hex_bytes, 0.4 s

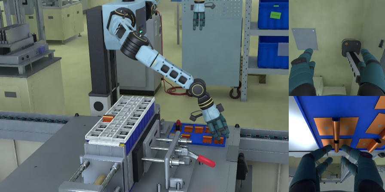R 296 701 1508, 45 88 -12, 25 0 97, 21, tips 19 -19 131, 19 18 131, -19 19 132, -19 -19 132. L 305 397 2350, 0 100 0, -25 0 -97, 112, tips 19 66 131, 19 -66 131, -19 -66 131, -19 66 131. Base. Camera 734, -1 33 94, 100 3 0

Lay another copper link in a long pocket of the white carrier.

800800800800800800E538008318018007C48018007B67F380084E7F4800800800800800800000800800800800800800800800800800800800800800800
